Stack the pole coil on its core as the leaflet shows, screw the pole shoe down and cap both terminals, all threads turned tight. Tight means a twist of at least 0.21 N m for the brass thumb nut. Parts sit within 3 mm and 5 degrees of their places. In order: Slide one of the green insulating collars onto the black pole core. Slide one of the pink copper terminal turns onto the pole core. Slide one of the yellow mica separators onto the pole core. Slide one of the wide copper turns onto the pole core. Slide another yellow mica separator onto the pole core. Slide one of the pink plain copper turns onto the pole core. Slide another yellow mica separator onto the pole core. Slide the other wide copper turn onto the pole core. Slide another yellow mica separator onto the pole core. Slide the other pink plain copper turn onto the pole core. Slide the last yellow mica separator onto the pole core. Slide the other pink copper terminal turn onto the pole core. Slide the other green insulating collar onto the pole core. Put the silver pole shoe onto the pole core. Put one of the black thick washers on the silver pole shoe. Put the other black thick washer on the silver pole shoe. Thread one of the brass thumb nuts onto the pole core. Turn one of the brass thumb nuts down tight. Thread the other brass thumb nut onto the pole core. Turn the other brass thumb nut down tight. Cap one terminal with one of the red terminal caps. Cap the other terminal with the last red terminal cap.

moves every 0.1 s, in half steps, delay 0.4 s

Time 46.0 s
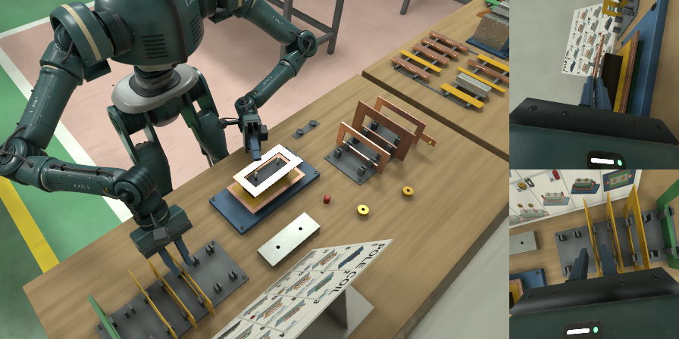C552 R467696333534586462425500434020e379660380 L507696412514497401501600498005e545679524

R500502500 L500510500e500500497
L500510500
L500510500
L500510500
hold
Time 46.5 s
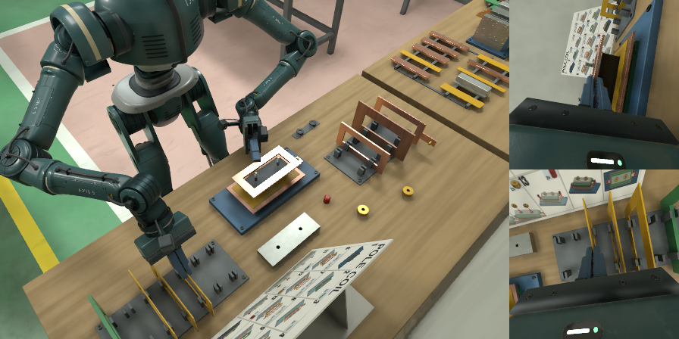C552 R467697332533586462425500434001e380660380 L507698412513497401502600497005e545679523

hold
hold
R500494500 L500502500502500501500
R500484500 L500508500505500504500
R500466500 L499514502508500507500
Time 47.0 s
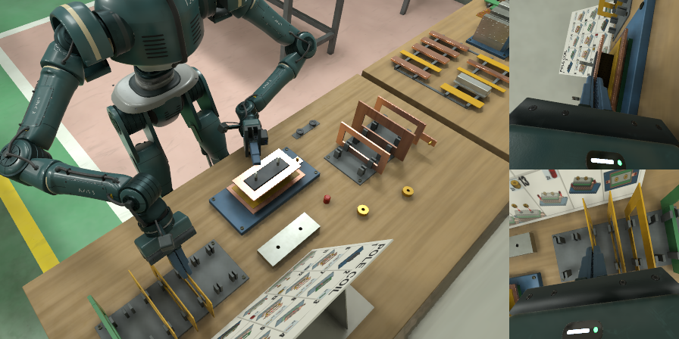C552 R467697332533586462425500434001e380660380 L507701412513497401502600497005e544680523

R500452500 L499516502513500509514
R500434503498500499500 L499510502510500506507
R505426510493496499500 L499500502504500501500
R518450531477484501500 L497498503
R530482553462474504500 L495496506
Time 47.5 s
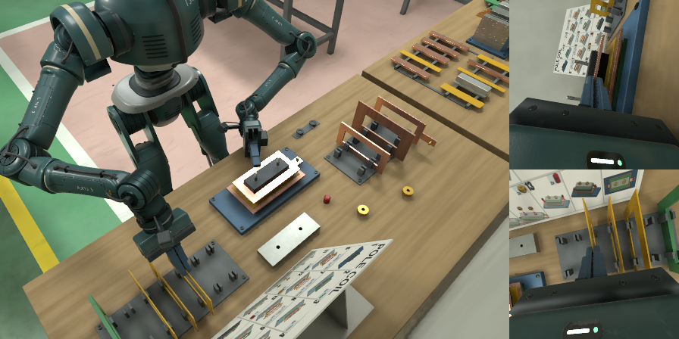C552 R467689332533586462425500434001e380658379 L507704412513507401496600506011e545679523

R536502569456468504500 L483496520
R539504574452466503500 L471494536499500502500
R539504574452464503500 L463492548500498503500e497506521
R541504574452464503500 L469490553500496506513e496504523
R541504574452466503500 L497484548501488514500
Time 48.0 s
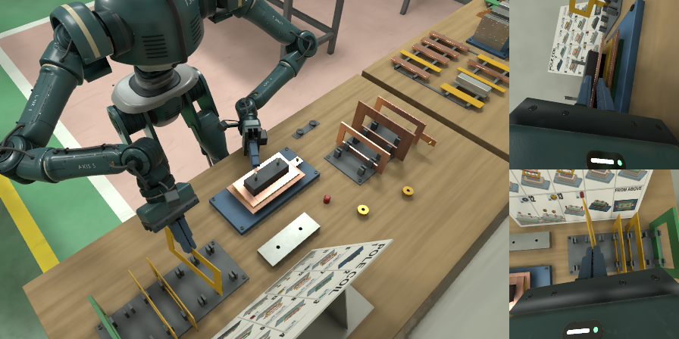C552 R473681342540576448437481424001e379657379 L505703414513508401496600507012e545679524

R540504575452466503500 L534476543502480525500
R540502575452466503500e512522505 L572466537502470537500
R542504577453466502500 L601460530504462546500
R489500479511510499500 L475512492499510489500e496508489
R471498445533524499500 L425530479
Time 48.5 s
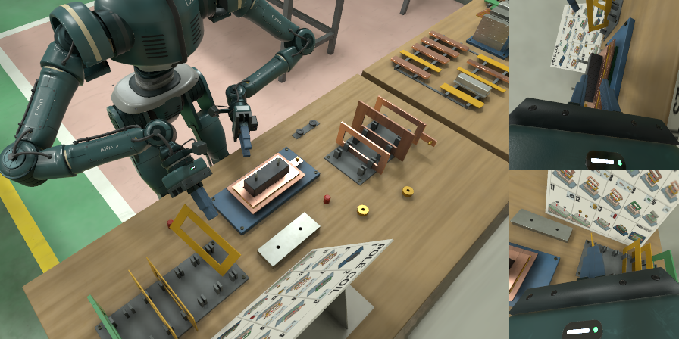C552 R484682363557550435464444425000e380663381 L503699427521510403483598507025e544679532

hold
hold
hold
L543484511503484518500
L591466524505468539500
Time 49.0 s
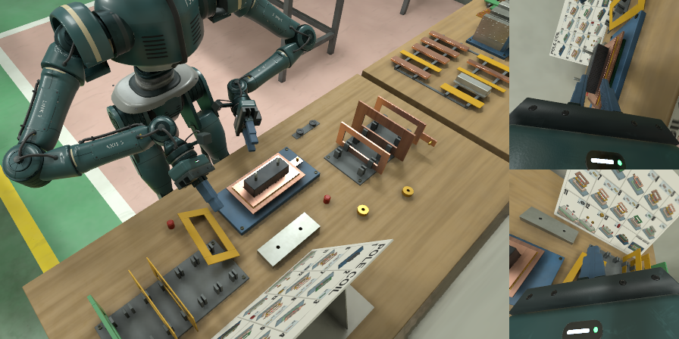C552 R484682365559548435466441426000e380663381 L504698428523511403480598507025e545679533

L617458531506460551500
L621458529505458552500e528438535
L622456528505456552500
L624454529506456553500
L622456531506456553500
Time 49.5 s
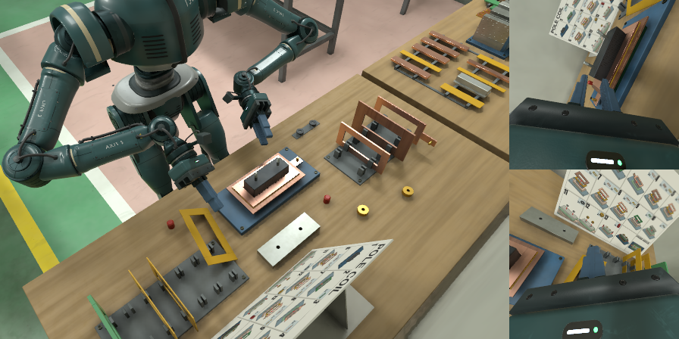C552 R485682365559548435466441427000e380663381 L521693432537522410456590504025e548673540

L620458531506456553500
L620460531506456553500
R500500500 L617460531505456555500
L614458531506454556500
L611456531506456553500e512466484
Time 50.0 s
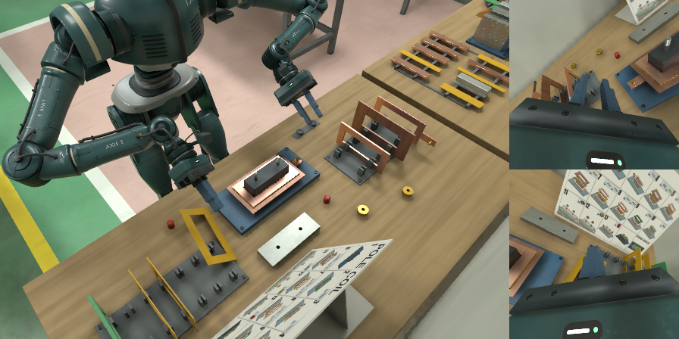C552 R485682365559548435466441427000e380663381 L554681440553549431421558481025e554655548

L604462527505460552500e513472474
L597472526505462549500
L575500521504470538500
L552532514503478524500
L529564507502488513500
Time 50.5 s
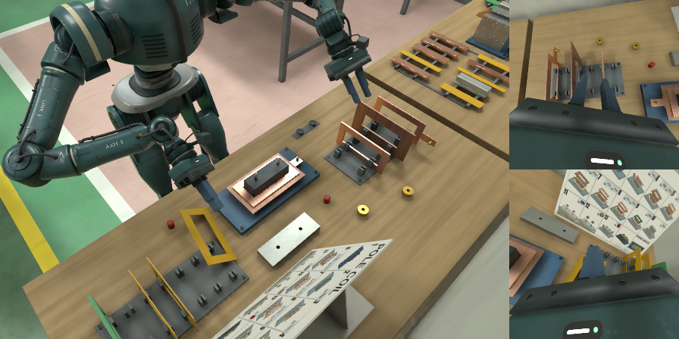C552 R485682365559548435466441427000e380663381 L585669449544577455416517448025e557645547

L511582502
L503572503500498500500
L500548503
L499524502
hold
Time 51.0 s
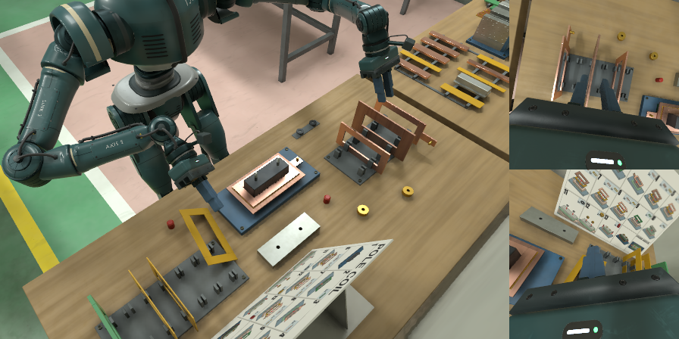C552 R485682365559548435466441427000e380663381 L598679452533587463424501435025e557647542

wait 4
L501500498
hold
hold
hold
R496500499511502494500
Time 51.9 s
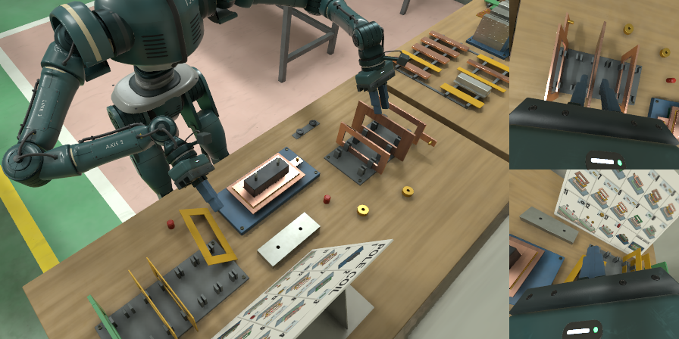C552 R485682365559548435466441427000e380663381 L598686452534587463425501434025e556649543

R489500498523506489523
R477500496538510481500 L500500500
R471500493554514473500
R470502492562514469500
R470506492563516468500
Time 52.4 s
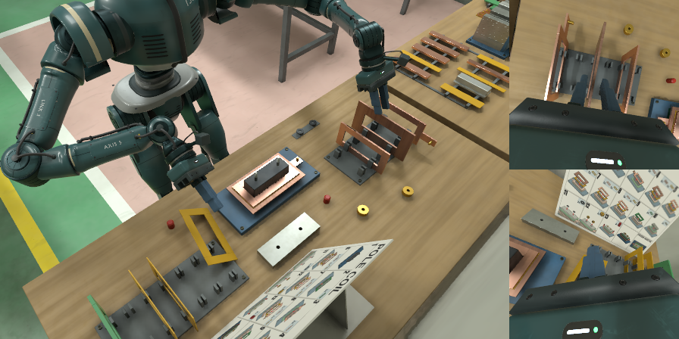C552 R483682364559551438462449423002e378662382 L598686452534587463425501434025e556649543

R468514493563516468500
R470522495563516468500
R470532495563516468500
R470542495562514469500
R470548492559514469500
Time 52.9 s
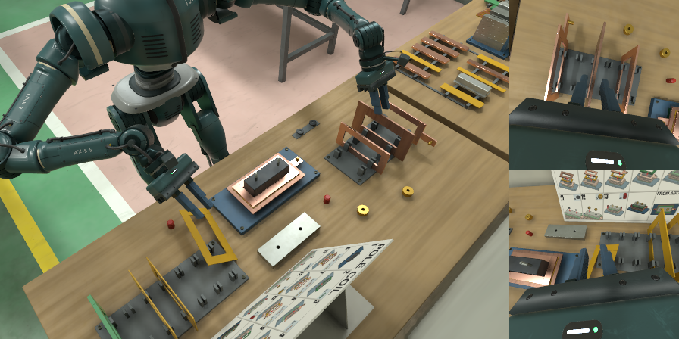C552 R475684362568561460444509417023e363657385 L598686452533587463425501434025e556649543

R471550493556514472500
R473550495552514474500
R474546493548512476500e483520520
R478540494541510478500e487544526
R491526498525506487500
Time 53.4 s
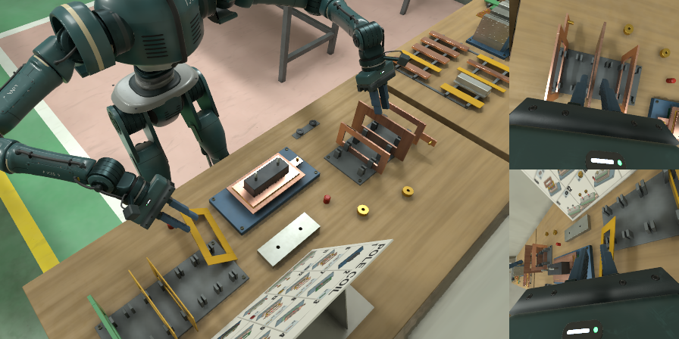C552 R467695361582555484445566448023e351652391 L598686452533587463425501434025e556649543

R503512500
R508502499
R506502500500500500500
R503502500
hold
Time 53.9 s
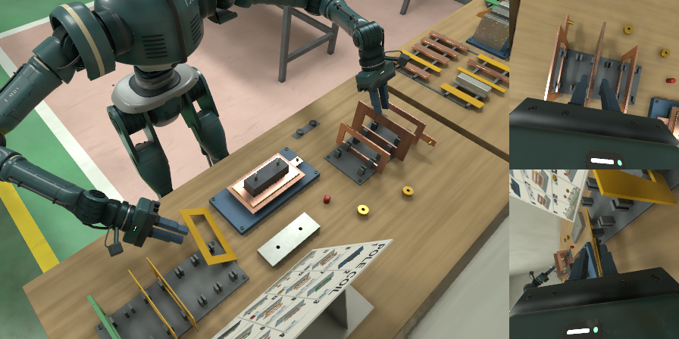C552 R463704359588546492454585474023e349658395 L598686452534587463425501434025e556649543

hold
R502500501
R511506499
R521510497
R525512498
R523512499
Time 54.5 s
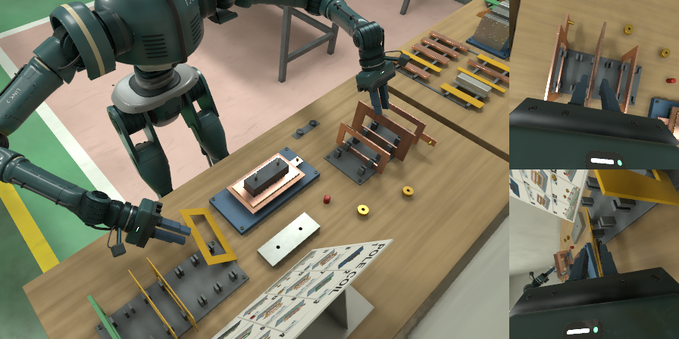C552 R464704359588546492454585474023e350659395 L598686452534587463425501434025e556649543

R518510500
R514506499
R508504499
R504504498
hold
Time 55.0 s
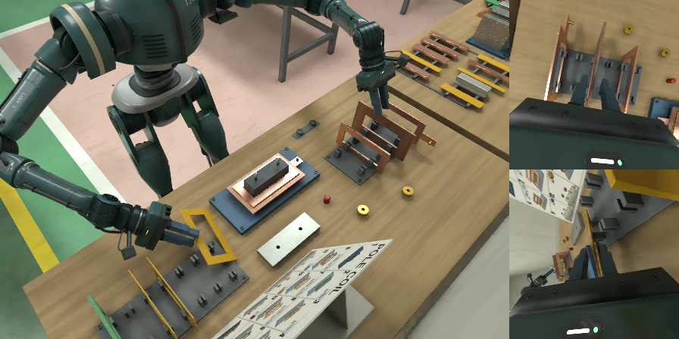C552 R470707359589546492454585474023e355664393 L598686452534587463425501434025e557649543

hold
hold
R500498500501500498477
hold
R500502500500500500500
hold
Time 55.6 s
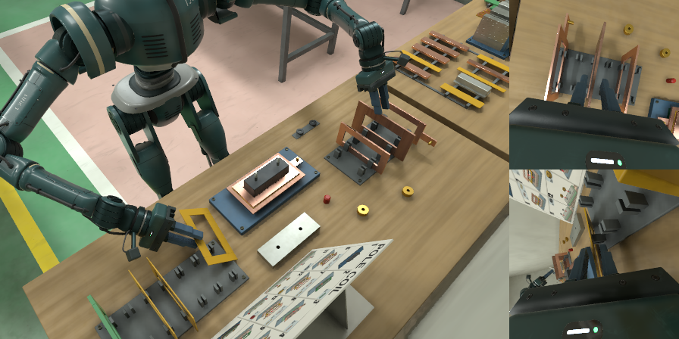C552 R471708359588546492454585474023e356665393 L598686452534587463425501434025e557649543

hold
hold
hold
hold
R497492500
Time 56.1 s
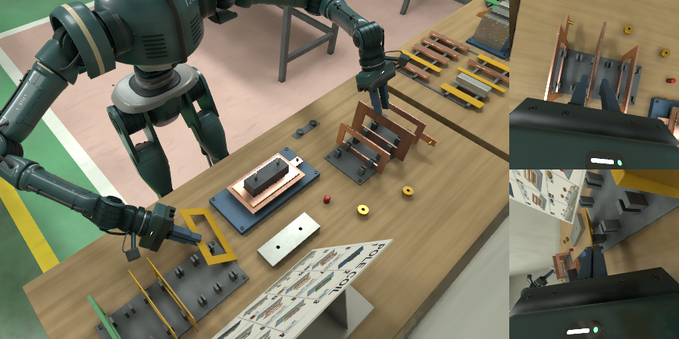C552 R471708359589545492454585474001e356665393 L598686452534587463425501434025e557649543

R494482498
R491468492
R486456488
R482434484496498499500
R483422485489498501500
R500440506471494506500
R522464527452490509500e499468489
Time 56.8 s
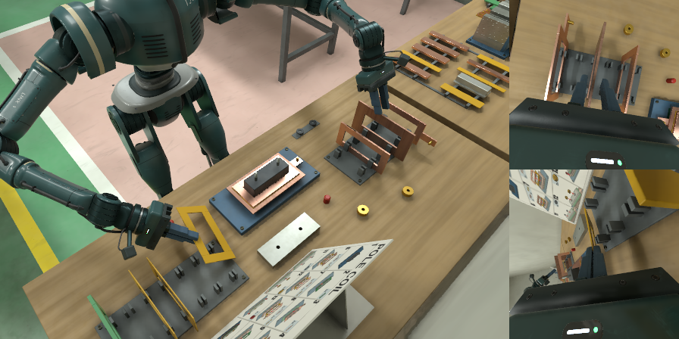C552 R469700357589546492454585474001e354661393 L598686452534587463425501434025e556649543

R532478539444486509500e506486490
R534480543444486509500e513520498
R533482545444486509500e516548506
R534482546437486511500e525560508
R540478549428484512500
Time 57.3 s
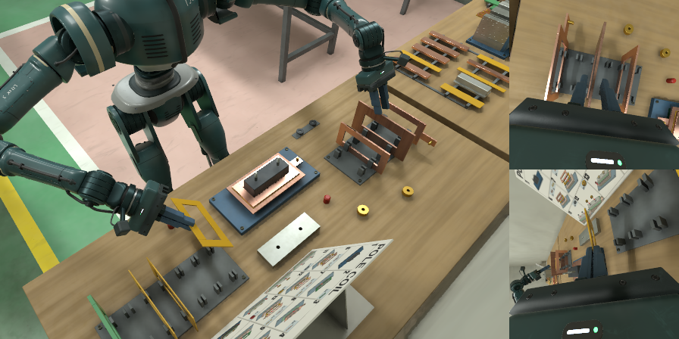C552 R471688361587547484453569446001e352652390 L598686452534587463425501434025e556649543

R543476551424484510500
R545478555423484512500
R545484555424484513500
R545488558424482513500
R545496558426482512500
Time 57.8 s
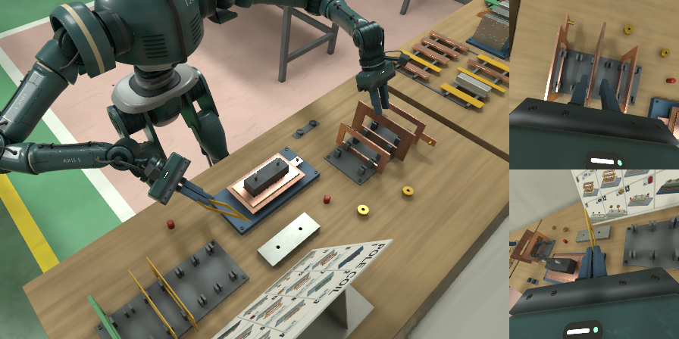C552 R482682375586539467460511409001e360667392 L598686452534587463425501434025e557649543

R545502558426482512500
R545508558424482513500
R545510558423482512500e547530510
R545510561426484512500e547524507
R545510561426484512500
